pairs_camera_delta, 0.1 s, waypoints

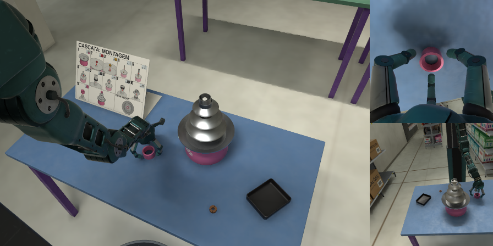R -158 116 1277, 7 66 75, 10 74 -67, 73, tips 0 -45 152, 39 22 152, -39 23 152. Camera 1781, -7 -65 -75

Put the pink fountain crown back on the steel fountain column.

position x=+0 y=+6 z=+6 rotation rx=+0.1 ry=+0.0 rz=+0.0 grip=-1 thumb thumb_x=+0 thumb_y=+1 thumb_z=+0 index index_x=+1 index_y=+0 index_z=+0 middle middle_x=+1 middle_y=-1 middle_z=+0
